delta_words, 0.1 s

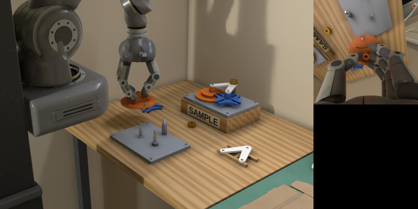R -62 556 1367, 0 100 0, -98 0 -20, 17, tips 0 -20 176, 30 16 177, 0 20 178, -30 15 177. Base. Camera 674, 0 41 91, 100 1 0

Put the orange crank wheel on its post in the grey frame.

R left 5 down 1 near 7 ccw 2 close 15t500503499i500500500m500494498r500499500 B500500500
